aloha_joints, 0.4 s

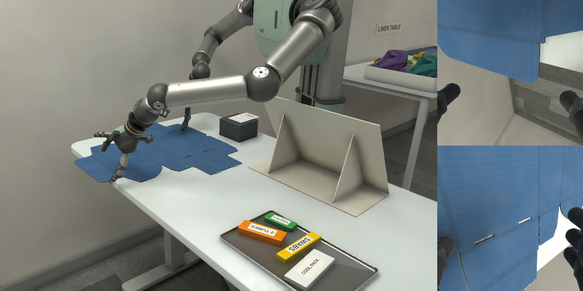R joints 24 63 -65 129 -17 -50 77, 459 -175 818, 60 24 -77, 71 28 64, 115, tips 0 -68 145, 23 65 147, 0 65 147, -23 65 147. L joints 55 30 -60 62 -47 -16 22, 746 155 815, 48 -37 -80, -14 87 -48, 103, tips 0 62 145, 23 -102 130, 0 -59 147, -23 -103 129. Torso joints 746. Base. Camera 822 1363 1361, -32 -87 -38, -94 34 2
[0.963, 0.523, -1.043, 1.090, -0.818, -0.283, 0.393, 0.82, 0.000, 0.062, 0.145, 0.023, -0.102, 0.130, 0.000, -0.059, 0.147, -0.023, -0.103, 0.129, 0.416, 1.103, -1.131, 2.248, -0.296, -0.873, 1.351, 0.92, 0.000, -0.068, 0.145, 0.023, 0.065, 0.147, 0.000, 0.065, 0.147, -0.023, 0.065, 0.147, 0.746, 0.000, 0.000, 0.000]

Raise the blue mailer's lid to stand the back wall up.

[0.956, 0.508, -1.047, 1.045, -0.786, -0.254, 0.362, 0.62, 0.000, 0.052, 0.145, 0.023, -0.102, 0.130, 0.000, -0.041, 0.143, -0.023, -0.103, 0.129, 0.404, 1.065, -1.145, 2.226, -0.237, -0.886, 1.293, 0.84, 0.000, -0.064, 0.145, 0.023, 0.059, 0.147, 0.000, 0.059, 0.147, -0.023, 0.058, 0.147, 0.746, 0.000, 0.000, 0.000]
